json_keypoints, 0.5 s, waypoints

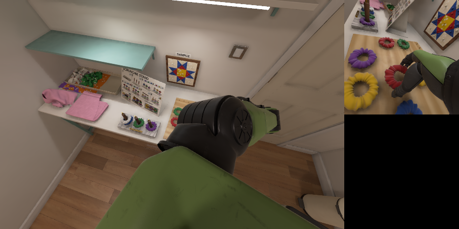R 82 -493 815, 6 20 -98, 94 -34 -1, 81, tips 15 -2 125, 24 94 125, 6 94 126, -10 43 56. Base. Head -58 60. Camera 85 -57 1640, 26 -42 -87, -85 -53 0
{"arm": {"points": [74.4, -516.5, 932.7, 34.3, -475.8, 815.7, 129.1, -510.2, 814.7], "thumb": [14.6, -1.7, 125.0], "index": [24.0, 94.4, 125.4], "middle": [5.8, 94.1, 125.6], "ring": [-10.0, 42.6, 56.0]}, "base": [0.0, 0.0, 0.000], "head": [-1.012, 1.049]}

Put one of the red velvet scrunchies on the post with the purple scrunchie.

{"arm": {"points": [230.2, -420.1, 1000.9, 198.9, -384.7, 882.5, 280.8, -412.0, 884.2], "thumb": [14.8, 8.0, 126.0], "index": [23.0, 88.6, 126.6], "middle": [5.8, 90.7, 125.6]}}
